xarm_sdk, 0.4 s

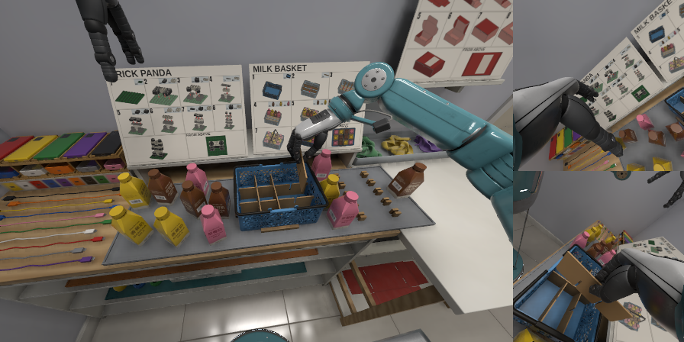R 506 -198 209, 0 10 -99, 10 99 10, 0, tips 15 40 123, 19 52 125, 4 51 124. L 542 148 442, 0 0 -100, -100 0 0, 96, tips 15 12 123, 21 -106 124, 4 -106 125. Camera 171 -14 512, 71 -13 -69, -18 -98 0
right.set_servo_cartesian([506.0, -198.3, 209.3, 174.2, -0.4, 174.3])
right.set_gripper_position(0)
right.move_thumb(15.2, 39.9, 123.0)
right.move_index(18.9, 52.1, 124.5)
right.move_middle(3.7, 50.9, 124.0)
left.set_servo_cartesian([542.4, 148.0, 441.7, -180.0, 0.0, -90.0])
left.set_gripper_position(850)
left.move_thumb(15.2, 12.0, 123.1)
left.move_index(21.2, -105.7, 124.2)
left.move_middle(4.1, -106.2, 125.3)

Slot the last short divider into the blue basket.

right.set_servo_cartesian([506.7, -195.0, 170.4, 174.3, -0.5, 174.8])
right.set_gripper_position(1)
right.move_thumb(19.1, 65.1, 111.1)
right.move_index(19.2, 35.0, 116.2)
right.move_middle(4.7, 42.3, 119.3)
left.set_servo_cartesian([542.4, 147.8, 441.7, -180.0, 0.0, -90.0])
